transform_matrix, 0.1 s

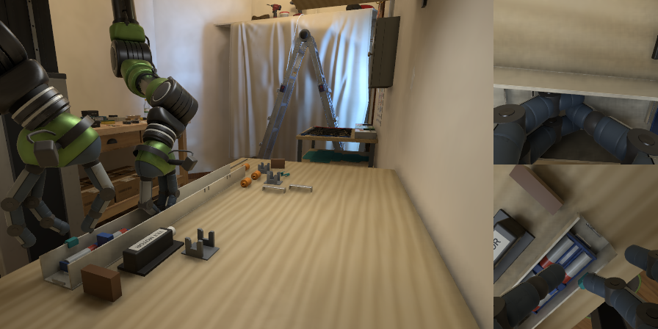R 419 -249 76, 0 0 -100, -65 -76 1, 32, tips 0 -18 145, 12 49 147, -12 13 147. L 415 -66 16, 0 -1 -100, 2 -100 1, 0, tips 0 0 142, 12 -2 144, -12 1 144. Base. Camera 781 -494 246, -37 90 -22, 93 38 0
right matrix: 0.760 -0.650 -0.003 0.419 -0.650 -0.760 -0.004 -0.249 0.001 0.005 -1.000 0.076; gripper: 0.032; thumb: 0.000 -0.018 0.145; index: 0.012 0.049 0.147; middle: -0.012 0.013 0.147
left matrix: 1.000 0.016 0.002 0.415 0.016 -1.000 -0.009 -0.066 0.002 0.009 -1.000 0.016; gripper: 0.000; thumb: 0.000 0.000 0.142; index: 0.012 -0.002 0.144; middle: -0.012 0.001 0.144
base: 0.000 0.000 0.000

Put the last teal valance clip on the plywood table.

right matrix: 0.615 -0.788 -0.004 0.401 -0.788 -0.615 -0.003 -0.243 0.000 0.005 -1.000 0.077; gripper: 0.031; index: 0.012 0.050 0.147
left matrix: 1.000 0.016 0.000 0.414 0.016 -1.000 -0.004 -0.064 0.000 0.004 -1.000 0.009; thumb: 0.000 -0.018 0.130; index: 0.012 0.011 0.137; middle: -0.012 0.016 0.136
